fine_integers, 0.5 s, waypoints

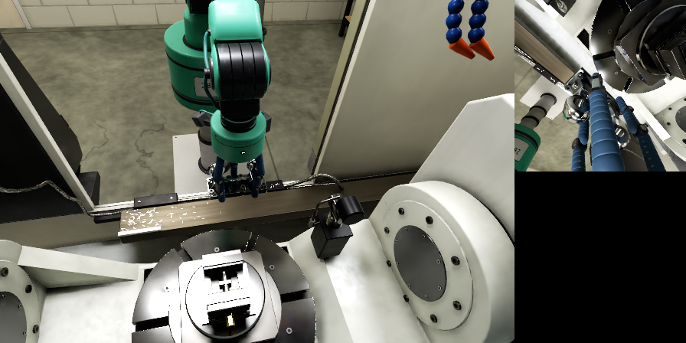R 811 -10 397, -1 0 -100, 100 0 -1, 70. Camera 1226 -85 957, -62 18 -77, 20 98 6
81148,-973,39703,-22130,-22193,69,7045

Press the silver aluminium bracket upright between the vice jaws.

94327,-4574,45185,-22174,-22228,35,5808
